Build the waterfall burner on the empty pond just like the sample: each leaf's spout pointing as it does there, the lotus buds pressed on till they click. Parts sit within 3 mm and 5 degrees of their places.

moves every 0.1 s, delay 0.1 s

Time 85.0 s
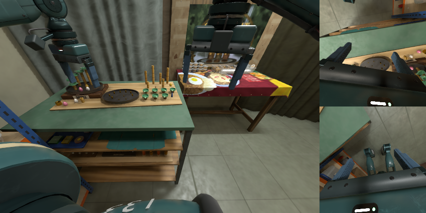C537 R531531320500600500593500464110e584509278 L428542344500600500406500535110e386503284 E521536

hold
E506510
E519535
E536565
E548586
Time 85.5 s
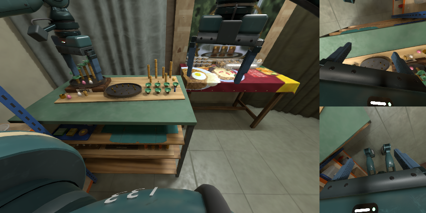C541 R535529319500600500592500461110e586508275 L433540348500600500408500539110e389501290 E523541

E548586
E536565
hold
hold
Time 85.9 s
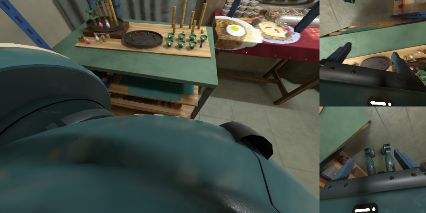C560 R551523316500600500583500444110e593502263 L456534363500600500417500555110e401495314 E534560

hold
hold
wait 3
R500498500 L500498500
R500492500e500492500 L500492500e500492500
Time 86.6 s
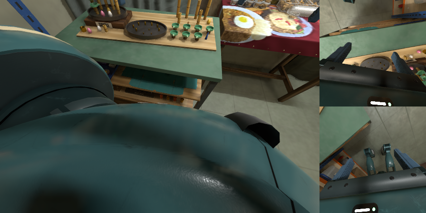C562 R552523316500600500582500443110e594501262 L458533364500600500418500557110e403495316 E535562

R500484500e500483500 L500484500e500483500
R500477500e499478500 L500477500e500478500
R500475500e498477500 L500475500e501477500
R500476500e499478500 L500476500e501478500
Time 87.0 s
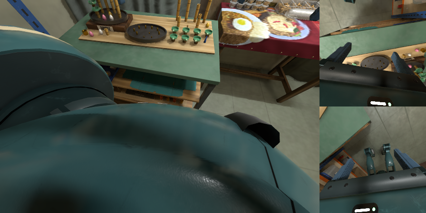C562 R552522316500600500582500443110e593501262 L458533364500600500418500557110e403494316 E535562

R500478500e499479500 L500478500e500479500
R500480500e500480500 L500480500e500480500
R500481500e500481500 L500481500e500480500
R500482500e501481500 L500481500e500480500
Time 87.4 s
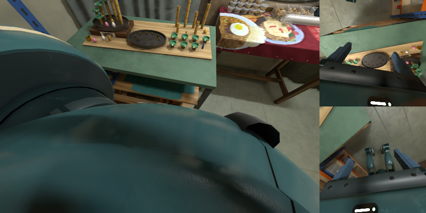C562 R552521316500600500582500443110e593500262 L458532364500600500417500557110e403494316 E535562

R500482500e501481500 L500481500e499481500
R500485500e502482500 L500485500e498483501
R500492500e502489500 L500492500e498489501
hold
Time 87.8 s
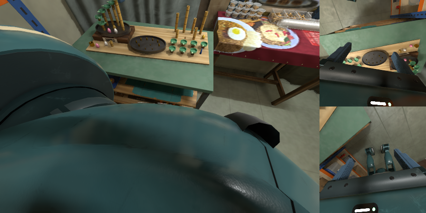C562 R552522316500600500582500443110e593501262 L458533364500600500418500557110e403495316 E535562

hold
R500499500 L500500500
hold
hold
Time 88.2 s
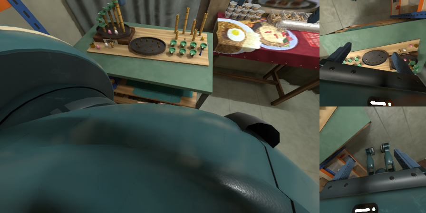C562 R552523316500600500582500443110e594501262 L458534364500600500418500557110e403495316 E535562

R507500495500502500500e506495492 L505501495497498499500
R516500487500505500500e515489480 L513503487494495498500
R524502482500507500500e520486471 L518504480492493497500
R527504480500507500500e520487468 L519505477491492497500
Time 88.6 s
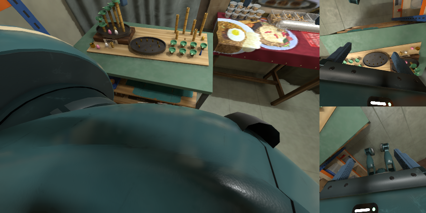C562 R556523313500600500580500440110e597499258 L461534361502600496416504553110e404494316 E535562

R529505479500508500500e520488465 L519506477490491496500
R531505477500508500500e519488462 L520507477489490496500
R531505475500508500500e517490461 L522507477488490496500
R530506473500509500500e517498464 L524507476488490496500
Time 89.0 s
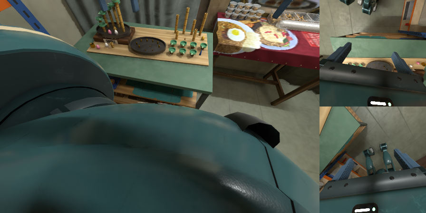C562 R568525304500600501573500431110e606494243 L469537351508598482410515540110e405493317 E535562

R529506472500510500500e518505466 L525508476488490495500
R528506471499510500500e518508467 L525510475488490495500
R526507470499509500500e516510467 L525510475488489495500
R526509469500509500500e515512465 L526510475487489495500
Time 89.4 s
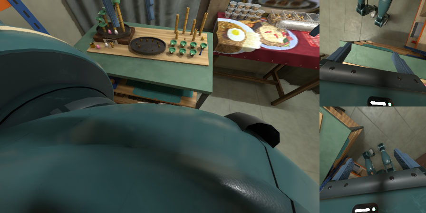C562 R581528292500600501562501421110e614495227 L480541341519592467406527522110e407493319 E535562

R526510469500510500500e513514464 L527509475487489495500
R527511469499510500500e511514465 L528509474487489495500
R525512469499510500500 L528510476488489495500e500515511
R522512469500509500500 L527512478488490495500e499523515
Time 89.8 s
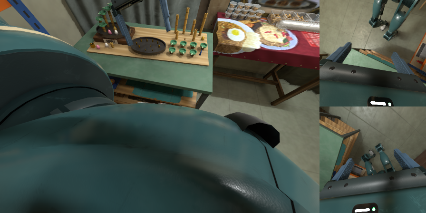C562 R593533278500600501550501413110e620501212 L492545329532583454407536500110e408495321 E535562

R520514469500509500500 L527511479488490495500e501520513
R519514468500509500500 L527509480488489495500e502517511
R518514467500509500500 L526510482489490495500e502518512
R517513466499509500500 L525511484489490495500e504519513
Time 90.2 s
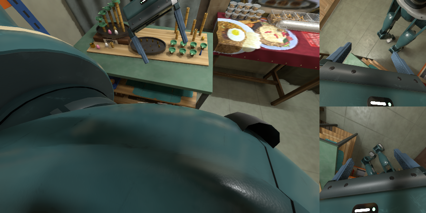C562 R602539264500600501537501407110e622509196 L504550320545571446411540478110e409502327 E535562

R515513468499508500500 L525511485489491496500e505518512
R513514471500508500500 L525511486490491496500
R512513473500507500500 L523510486491491496500
R512511475499507500500 L520509486492492496500
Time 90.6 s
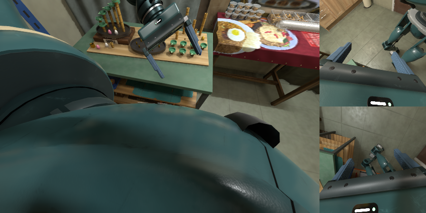C562 R609544251500600501525501403110e621518181 L515554313556559442417539459110e411509332 E535562

R508507483499505500500 L514507490495495497500
R504503493 L506504496498498499500
hold
L499500501
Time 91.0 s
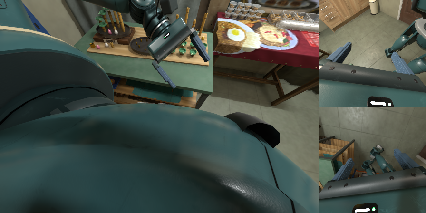C562 R612548243500600501518501402110e619523175 L521557309563552442423538450110e414510334 E535562

hold
L500500501
L500500503500499500500
L500501507500496499500
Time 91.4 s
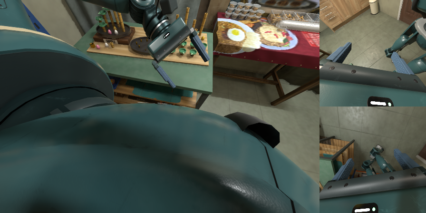C562 R612548243500600500518500402110e619523175 L521557309563552442423538450110e414510334 E535562

L499502511500494499500
L498502515500493500500
L498502520500490499500
L497503524499488499500e487504492
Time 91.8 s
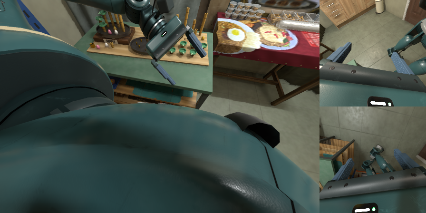C562 R612548243500600500518500402110e619523175 L521558315569551449428539442110e411511333 E535562

L496504526498486499500e487504491
L495505529498485498500e485508491
L494506532498484497500e483513490
L492506534497482497500e483515488
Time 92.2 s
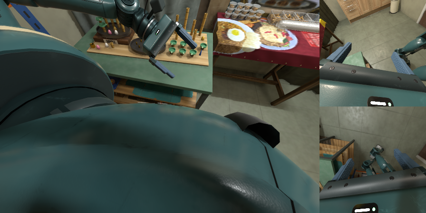C562 R612548243500600500518500402110e619524175 L519560327580548463443539427110e405515329 E535562

L491508534496481497500e483518488
L491509533496481496500e484521488
L491511532494481495500e486524489
L492513531493481494500e488528489
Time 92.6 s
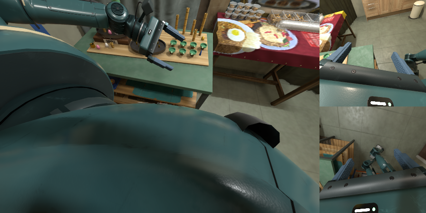C562 R612548243500600500518500402110e619523175 L515564341590541485469536412110e398522324 E535562

L494515529492482493500e490531490
Re501502501 L497518524491483492500e494534492
L501520520490483492500e498535494
L506519516490485492500
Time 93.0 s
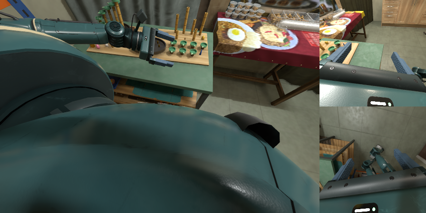C562 R612547243500600500518501402110e619523175 L512570353595530505497526403110e394536320 E535562

L511522510489487491500
L518522504488489491500
L525520498488491491500
L531518492489493491500
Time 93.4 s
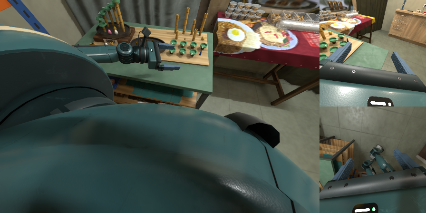C562 R612548243500600500518500402110e619523175 L519580357596519519518508402110e396554319 E535562

L537516485489496492500
L542513479490498493500
R500500500 L545509474491500493500e535526513
L547505468492502493500e538522514
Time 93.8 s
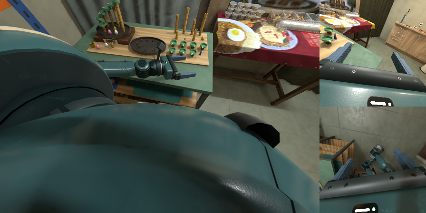C562 R612548243500600500518500402110e619523175 L536586349597510522523490403110e408568323 E535562

L547502462494504494500e540517515
L546499458495505494500e542512516
L543497455497507495500e543507516
L539495453498508496500e544502516
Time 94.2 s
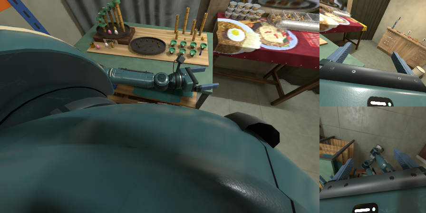C562 R612548243500600500518500402110e619523175 L557587333599502515516479403110e426577329 E535562

L535495451499508497500e544497515
L530495451501508497500e543494514
L525496452503509497500e542491512
L520497455504509497500e539488511
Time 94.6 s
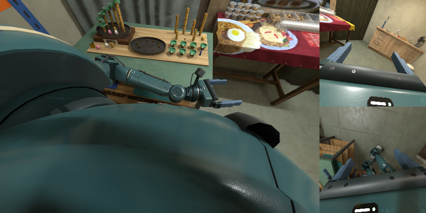C562 R612548243500600500518500402110e619523175 L572584311600497503503479402110e445576335 E535562

L516498458504509498500e537486509
L512500461504508499500e534484507
L508501465505508499500e532483506
L505502469506508498500e529483505
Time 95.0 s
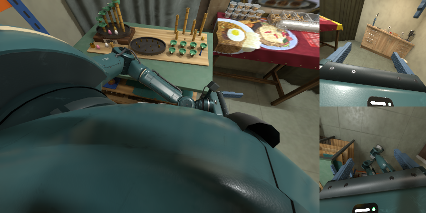C562 R612548243500600500518500402110e619523175 L578584293599494490490485402110e461571339 E535562

L503503473505507499500e526484503
L501503477505506499500e522484502
L500504481505505499500e519486501
L499504485504505499500e516488501
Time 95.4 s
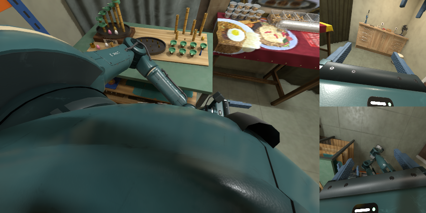C562 R612548243500600500518500402110e619523175 L579585282598493480480494402110e473564341 E535562

L499504489503504500500e513489501
L499503492503503500500e510491500
L499502494502502500500e507493500
L499501496501501500500e505496500
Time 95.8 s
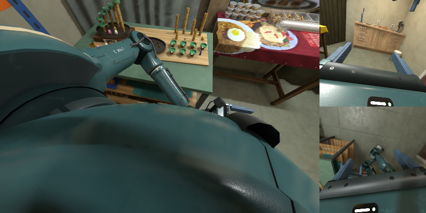C562 R612548243500600500518500402110e619523175 L579587278596493474474499403110e479559341 E535562

Le502499500
hold
L500500500
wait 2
Le489513498
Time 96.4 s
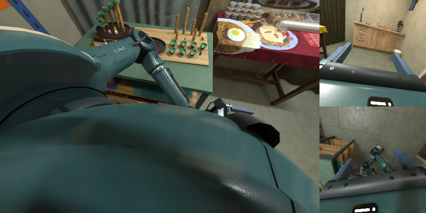C562 R612548243500600500518500402110e619523175 L579587277596493474474499403110e480558341 E535562

Le477530494
L500500500e472538490
Le472538486
L500500500e474536483
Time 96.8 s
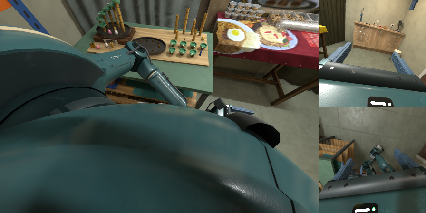C562 R612548243500600500518500402110e619523174 L579587277596493474474499403110e472569339 E535562

Le477534480
Le479532479
Le482529478
Le485524478
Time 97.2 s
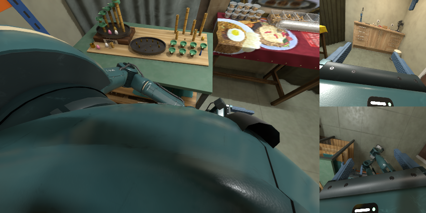C562 R612548243500600500518500402110e619523174 L579587277596494474474499403110e462583330 E535562

L500500500e489520480
Le491516482
L500500500e493513485
Le495510488
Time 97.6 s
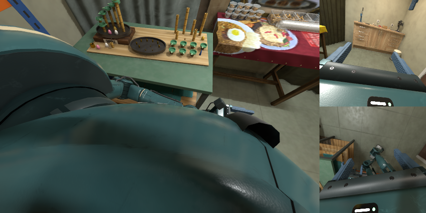C562 R612548243500600500518500402110e619523175 L579587277596494474474499403110e457592322 E535562

Le496508490
Le497507491
Le497506491
hold
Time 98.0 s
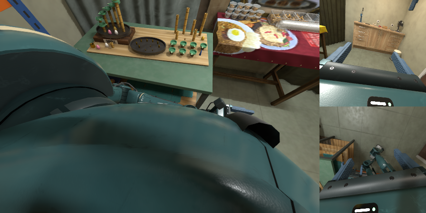C562 R612548243500600500518500402110e619523175 L579587277596493474474499403110e455596317 E535562

hold
hold
E494496
E474484
E444466
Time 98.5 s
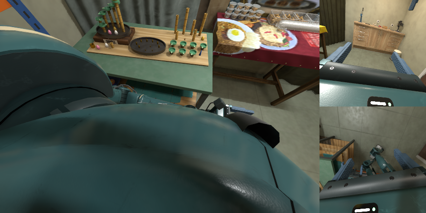C562 R612548244500600500518500402110e619523175 L578587277596493474474499403110e455597316 E535562

E411446
E382429
E361416
E351410
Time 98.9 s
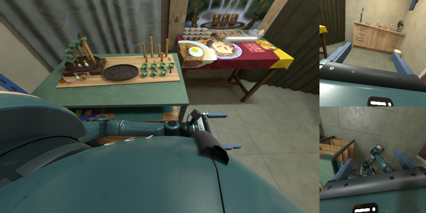C551 R604551276499600500549500413110e632526213 L561590297600493506506499400110e431600294 E516551

E352411
E363418
E384430
E415448
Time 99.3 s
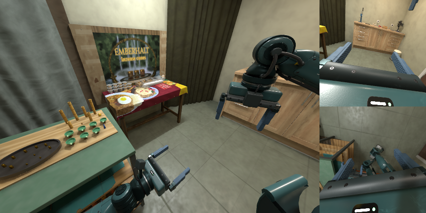C529 R557559326499600500591500459110e617534292 L510598317576493564564499423110e408608238 E479529

E450469
hold
hold
hold
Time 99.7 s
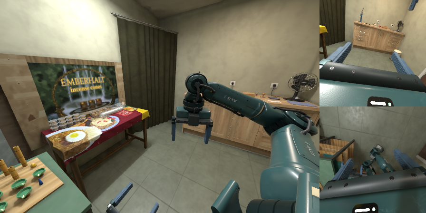C518 R527563337499600500599500487110e594538322 L484602316555493584584499445110e409612210 E463518

hold
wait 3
B500500504
B500500510
B500500518
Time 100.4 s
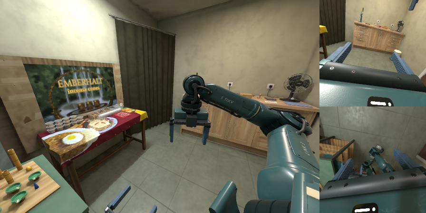C518 R526563338499600500599500488110e593538323 L483602316554493584584499446110e409612209 E462518

B500500525
B500500532
B500500539
B500500546
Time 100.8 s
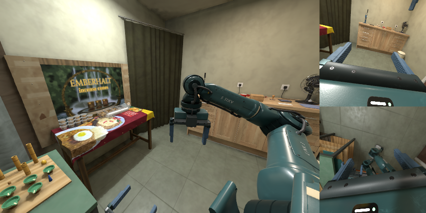C518 R526563338499600500599500488110e593538323 L483602316554493584584499446110e409612209 E462518

B500500552
B500500557
B500500562
B500500567
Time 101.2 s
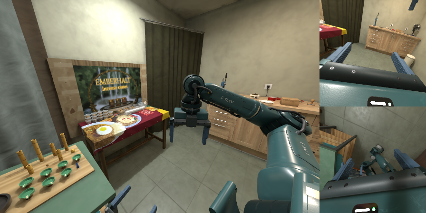C518 R526563338500600500599500488110e593538323 L483602316554493584584499446110e409612209 E462518

B500500572
B500500575
B500500577
B500500580
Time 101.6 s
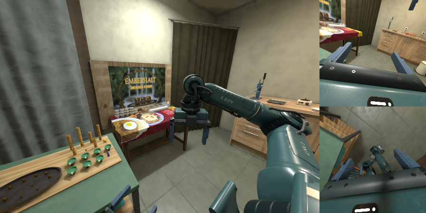C518 R526563338500600500599500488110e593538323 L483602316554493584584499446110e409612209 E462518

B500500582
B500500583
B500500583
B500500583
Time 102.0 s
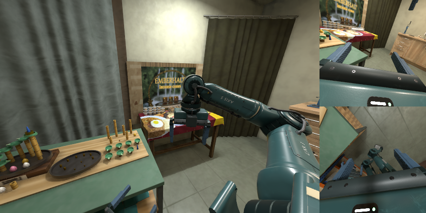C518 R526563338500600500599500488110e593538323 L483602316554493584584499446110e409612209 E462518

B500500582
B500500580
B500500578
B500500575
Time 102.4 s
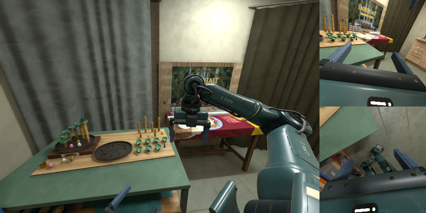C518 R526563337500600500599500488110e593538323 L483602316554493584584499446110e409612209 E462518

B500500571
B500500567
B500500562
B500500557
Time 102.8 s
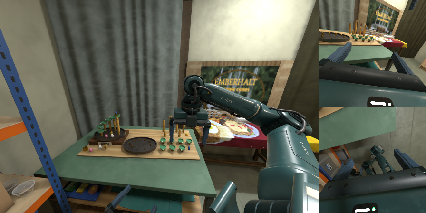C518 R526563337500600500599500488110e593538323 L483602316554493584584499446110e409612209 E462518

B500500551
B500500545
B500500539
B500500533
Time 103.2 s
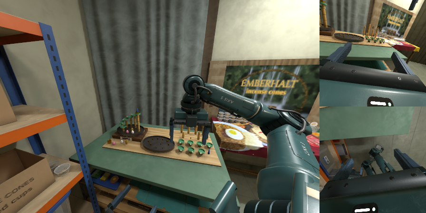C518 R526563337500600500599500488110e593538323 L483602316554493584584499446110e409612209 E462518

B500500525
B500500518
B500500510
B502499504
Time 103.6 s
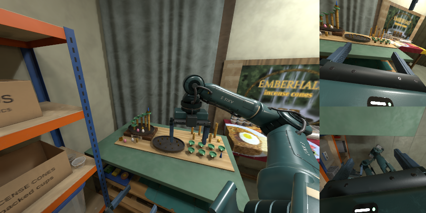C518 R526563337500600500599500488110e593538323 L483602316554493584584499446110e409612209 E462518

B509496500
B521491499
B534485499
B545481500
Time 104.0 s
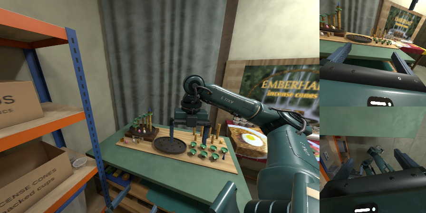C518 R526563338499600500599501488110e593539324 L483602316554493584584499446110e409612210 E462518

B551478500
B554476500
B554476499
B550478499
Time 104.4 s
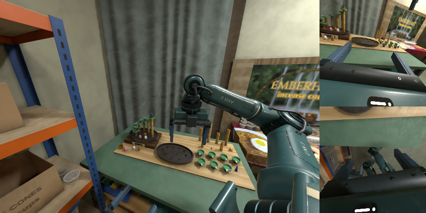C518 R526563338499600500599500487110e593538323 L483602316554493584584499446110e409612209 E462518

B542482499
B532486500
B520491500
hold
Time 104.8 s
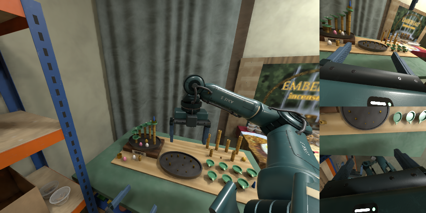C518 R526563337500600499599500487110e593538323 L483602315554493584584499446110e409612209 E462518

hold
R504500499501500500493 B500500500
R520507506502502500500
R536515511503503500486
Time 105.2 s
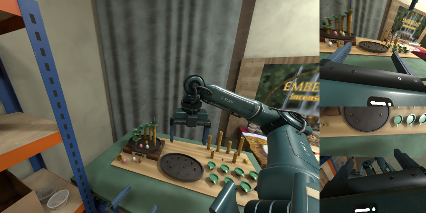C518 R526563338500600500599500488109e593539323 L483602316554493584584499446110e409612210 E462518

R536514509503503499500
R526510507503502499500
R520508507502502499500e512508485 Le500500500
R520508506502502499500
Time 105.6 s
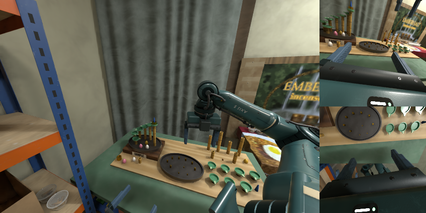C518 R540569342500600504599501484095e602548315 L483602316554493584584499446110e409612210 E462518

R526511509503503499493
R536514514504504500500
R544517517504504499493e519509466
R545517517505504499500e518500464
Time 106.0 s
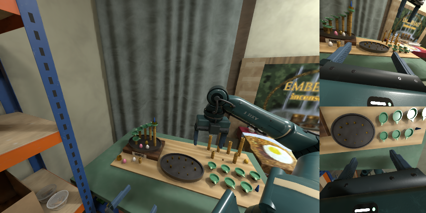C518 R552574346501600508598501479088e608552305 L483602316554493584584499446110e409612209 E462518

R545516516505504498493e516492465
R545515515505504498500e513492467
R545514514505504499492
R546514514505504499500
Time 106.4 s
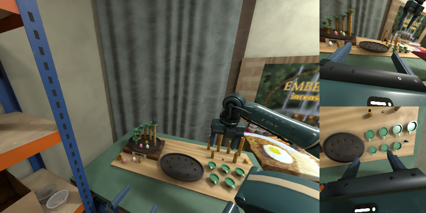C518 R572580353504599515596500473074e615550290 L483602316554493584584499446110e409612210 E462518

R546515513505504498493
R545517513505504498500e503504482
R544517512505505498493e502506486
R544516512505505498500e502504487
